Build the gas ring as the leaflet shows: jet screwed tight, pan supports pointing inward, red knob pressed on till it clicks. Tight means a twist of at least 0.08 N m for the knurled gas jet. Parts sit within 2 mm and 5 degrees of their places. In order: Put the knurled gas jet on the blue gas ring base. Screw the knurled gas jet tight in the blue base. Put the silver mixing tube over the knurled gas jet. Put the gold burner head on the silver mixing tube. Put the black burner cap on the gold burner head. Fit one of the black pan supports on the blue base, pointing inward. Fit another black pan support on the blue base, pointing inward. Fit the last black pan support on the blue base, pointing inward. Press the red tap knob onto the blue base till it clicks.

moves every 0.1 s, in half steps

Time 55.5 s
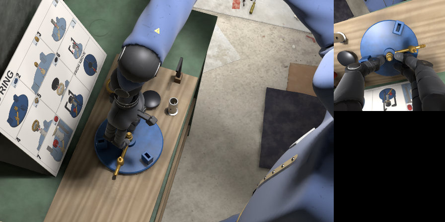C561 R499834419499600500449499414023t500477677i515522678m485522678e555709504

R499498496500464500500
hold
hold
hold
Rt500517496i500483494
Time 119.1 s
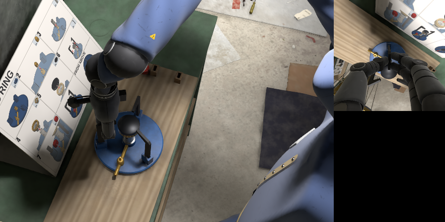C561 R486812414499600504482496598002t500487676i515511678m485512678e565667467

R499504498
R501502497
R502504496
R502504496
R501504497
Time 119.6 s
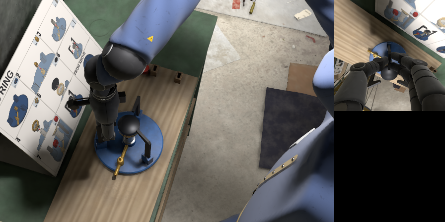C561 R486814414500600504482496598002t500487676i515511678m485512678e563668467

R501502497
R503502498
R503500498499500503500i500489496m500490496
R502500496
R501500497
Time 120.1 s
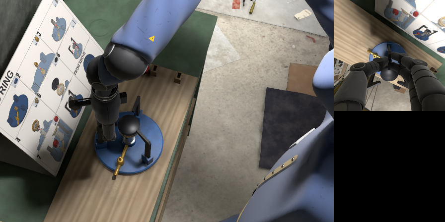C561 R486815414499600503482496598002t500487676i515511678m485512678e564668468

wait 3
Rt500507497i500494498m500495498
Rt500499500i500499500m500499500
Rt500498500i500501500m500502500
Rt500498500i500503500m500503500
Rt500497500i500504500m500504500
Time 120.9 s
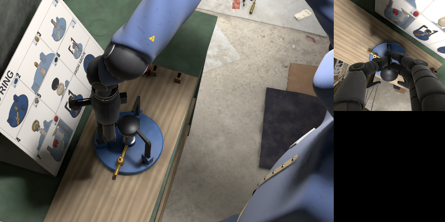C561 R486815414498600503482496598007t500485676i515513678m485514678e564668468

Rt500492500i500510500m500508500
Rt500490500i500511500m500509500
hold
hold
hold
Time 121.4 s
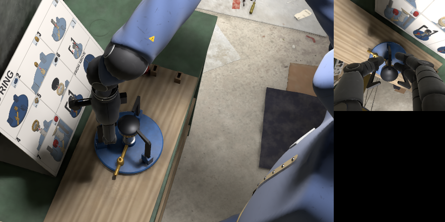C561 R486815414498600503482497598027t500475676i515524678m485524678e564668468

Rm500501500
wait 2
R503476501t500491500i500508499m500509500
R505456511500502500500i500509499
R515450541500506500500t500492500i500508500m500508500e545474521
R526462569500508500500
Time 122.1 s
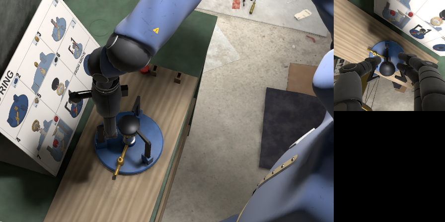C561 R487809416498600503483497598042t500467676i515531678m485531678e569665470

R535478590499510503500
R537490597499512503500
R540498601499514503500e560502570
R539504596498514501500e557506565
R538512595499514503500e554512565
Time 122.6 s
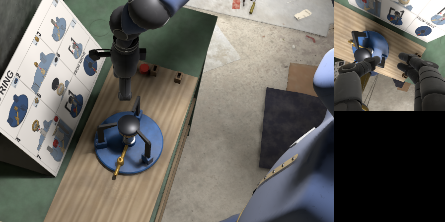C561 R497806443496600502494498600046t500465676i515533678m485533678e586664487

R536520596499516503500e550518565
R537528593499516503500e546538582
R535536587499514503500e540556594
R532550582501514502500e532576601
R530562576501514502500e524584595
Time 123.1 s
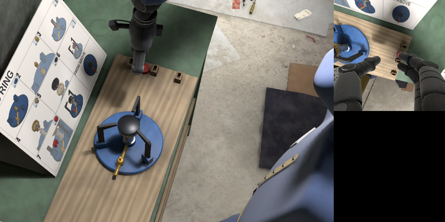C561 R506815467494600501508500600046t500465676i515533678m485533678e598675510

R525576560501512502500
R517578541502510503500
R509566521501508502500e489564545
R503548505e489566545
R502530499501502502500e491548530
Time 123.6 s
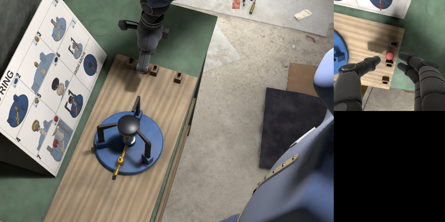C561 R510833478493600501516500599046t500465676i515533678m485533678e598692525

R501518497e495526515
R501506497
hold
hold
hold
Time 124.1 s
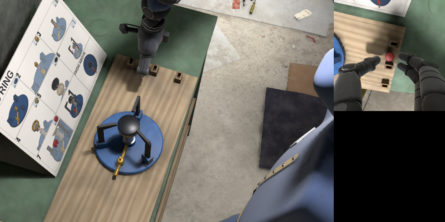C561 R510836478492600501516500599046t500465676i515533678m485533678e598695526

R501518497
R499538496
R499536496
R498520497
R499506496
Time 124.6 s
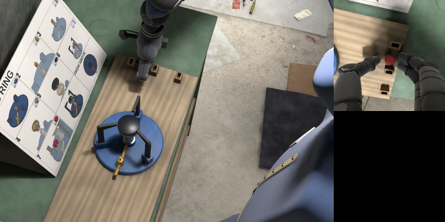C561 R510843478492600501516500599046t500465676i515533678m485533678e595699527

hold
hold
hold
Rt500505500i500495500m500496500
hold
Ri500495500m500496500
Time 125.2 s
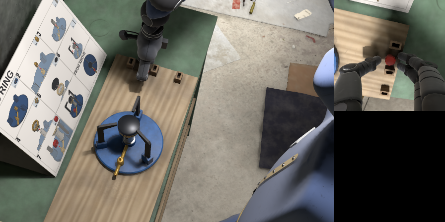C561 R510843478492600501516500599040t500468676i515530678m485531678e594700527

Rt500505500i500495500m500496500
Rt500505500i500495500m500496500
Ri500495500m500496500
Rt500505500i500495500m500496500
Rt500504500i500495500m500496500
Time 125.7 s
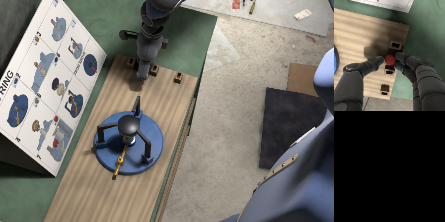C561 R510843478492600501516500599028t500475676i515523678m485526678e594700527

Rt500504500i500495500m500496500
Rt500505500i500495500m500496500
Rt500499500i500500499m500496500
Rt500501500i500498499m500501500
Rt500509496i500492497m500494498
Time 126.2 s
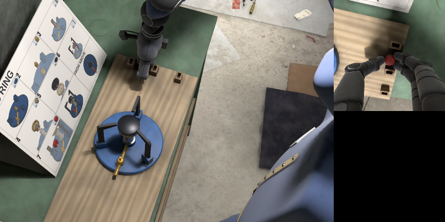C561 R510843478492600501516500599023t500476677i515521678m485522678e594700527

Rt500519492i500485495m500488495
Rt500525489i500480493m500482493
R501478497500502500500t500523490
R501446497500504500500t500520492i500483494m500484495
R499416491500514500500t500514494i500486495m500488496e527454482
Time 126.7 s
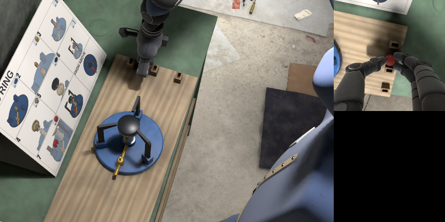C561 R510838478492600501518500598018t500480675i515520678m485521677e597697527

R497404478502530499500
R492402455502542499500t500517493i500484494m500486495
R487412437502550499500t500519492i500483493m500484494
R483424423500556500500t500522491i500481493m500483494e471460452
R481438412500558500500e459466448
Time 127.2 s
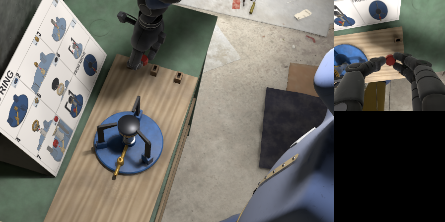C561 R508815466492600505553500585018t500480676i515519678m485521677e596684517

R481448405499562498500e449472445
R480458401499564498500
R478464400500564500500
R480472396500564500500
R480480393499564498500e430496441
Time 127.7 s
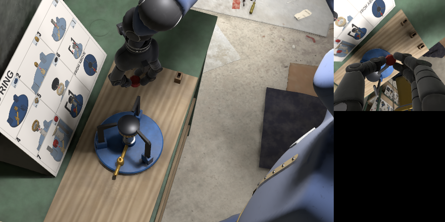C561 R502805441496600508591500542018t500480676i515520678m485521677e581678502

R478486393499562498500e428500437
R476492394500560500500e429508439
R479498394500558500500e428516442
R480504396500554500500e428520442
R479510399500548500500e431524442
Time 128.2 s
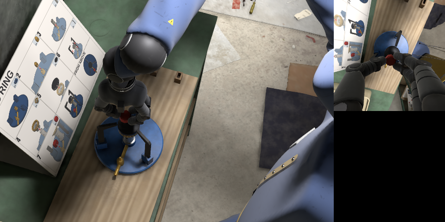C561 R497804414502600509599499490018t500480676i515520678m485521677e563679484

R486524416500536500500e439530454
R490538444498524501500e452534474
R496556472498512501500
R498578489
R499582496t500516493i500485494m500486495
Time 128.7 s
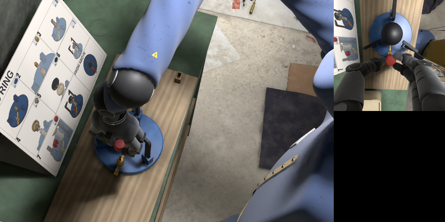C561 R494816401504600508596499470018t500480676i515520678m485521677e549688477

R500566500i500484494
R502544499t500519492i500482493m500484494
R502524496t500521491i500481492m500483493
R502512496t500516493i500485494m500487495
R501504497t500514495i500486495m500488496
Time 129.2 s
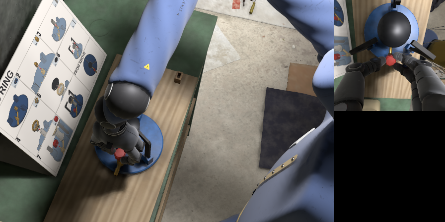C561 R494828401503600508596499471018t500480676i515519678m485521677e544696478

hold
hold
hold
R501500497
R501502497499502498500
R501504497
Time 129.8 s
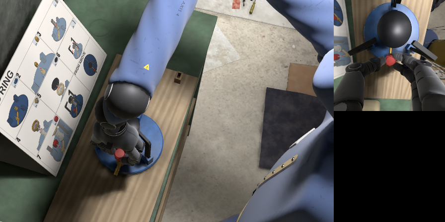C561 R494828401504600508595499470018t500479676i515519678m485521677e544696478

R502506499
R502506499
R502504496e499502503
R502504496e499502503
R501504497e499504503
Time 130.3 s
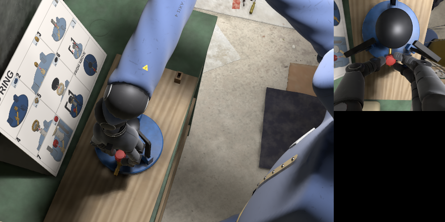C561 R494830401504600507595498470018t500479676i515519678m485521677e544697478

R499506498e498506504
R499508498e495508503
R502510499500500500500t500516494e495508503
R502508499t500515494i500487495
R502504499
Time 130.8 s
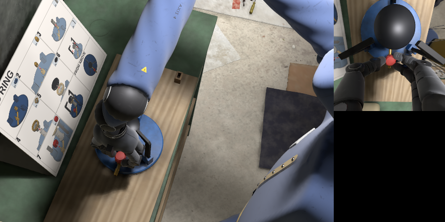C561 R494832401504600507595498470018t500479676i515519678m485521677e543698478

R502504499t500517493i500485495m500487495
R501504497t500520492i500483494m500485495
R501506497t500522491i500481493m500483494
hold
hold
R501498497
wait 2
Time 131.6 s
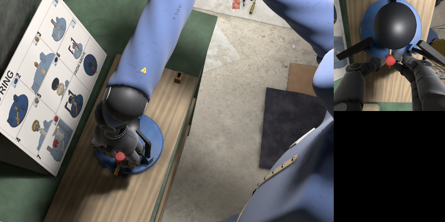C561 R494833401504600507595498470019t500479676i515519678m485521677e543699478

hold
Rt500518492i500484494m500486495
Rt500508497i500493498m500494498
Rt500499500i500501500m500501500
Rt500498500i500502500m500502500
Rt500497500i500503500m500503500
Rt500497500i500504500m500504500
Rt500493500i500508500m500507500
hold
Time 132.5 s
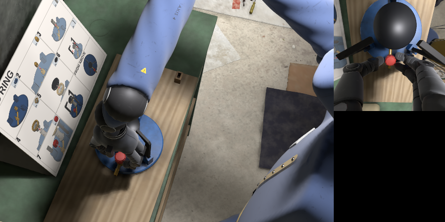C561 R494833401504600507595498470032t500473676i515526678m485527677e543699478

Ri500504500m500503501
hold
R501496497
R502472499
R503438501498500501500
R504408502497500502500
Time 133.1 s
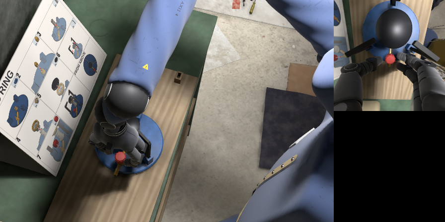C561 R494827401504600507595498470037t500470676i515529678m485529678e545696479

R506392506497500502500e554442517
R507388507496500501500e560440518
R507386510494500502500e563446523
R509394521494500502500e565454529
R509402532497500502500
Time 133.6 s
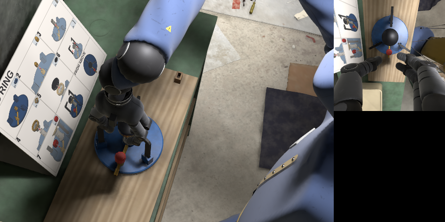C561 R496799404501600502595500470037t500470676i515529678m485529678e562681485

R515426541497500502500
R516452542
R514480532
R507498514
R502506503
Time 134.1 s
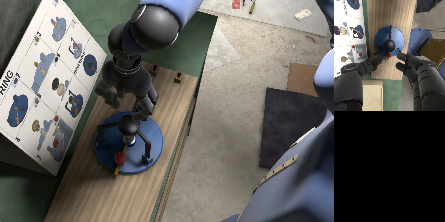C561 R499788414500600500595500470037t500470676i515529678m485529678e572677492

R502502499500500500500
hold
hold
hold
hold
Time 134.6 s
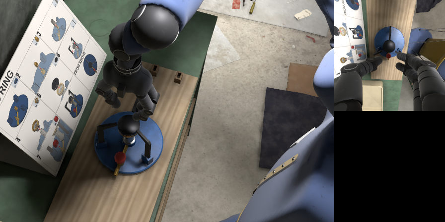C561 R500789414500600500595500470037t500470676i515529678m485529678e573677493

hold
hold
hold
hold
hold
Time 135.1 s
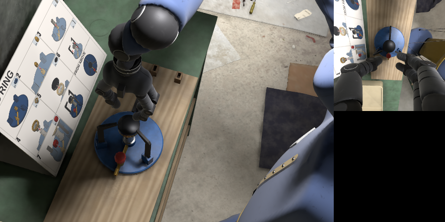C561 R500789414500600500595500470037t500470676i515529678m485529678e573677493

done
